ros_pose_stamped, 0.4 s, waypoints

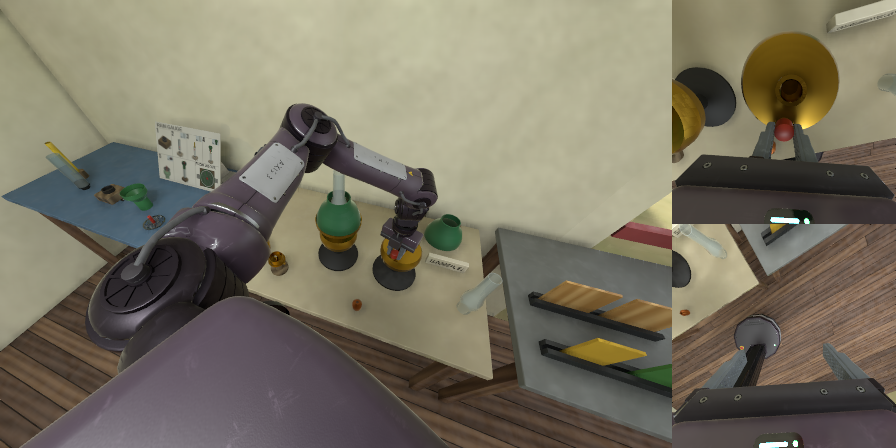R 352 -331 518, 0 0 -100, 0 -100 0, 110. L 549 208 185, -1 0 -100, 10 -100 0, 26. Base. Head 44 48. Camera 109 54 799, 48 47 -74, 69 -72 0
right_pose: {position: {x: 0.3524, y: -0.3306, z: 0.5183}, orientation: {x: -1.000, y: 0.000, z: 0.000, w: 0.000}}
right_gripper: {position: 0.1100}
left_pose: {position: {x: 0.5489, y: 0.2084, z: 0.1850}, orientation: {x: -0.999, y: -0.048, z: 0.003, w: 0.000}}
left_gripper: {position: 0.0256}
base: {forward: 0.0000, left: 0.0000, turn_left: 0.000}
head: {pan: 0.765, tilt: 0.835}

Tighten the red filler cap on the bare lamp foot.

right_pose: {position: {x: 0.3525, y: -0.3311, z: 0.5181}, orientation: {x: -1.000, y: 0.000, z: 0.000, w: 0.000}}
left_pose: {position: {x: 0.5502, y: 0.2078, z: 0.1859}, orientation: {x: -0.918, y: 0.397, z: 0.001, w: -0.001}}
left_gripper: {position: 0.0156}
base: {forward: -0.0002, left: 0.0005, turn_left: 0.000}
head: {pan: 0.752, tilt: 0.835}
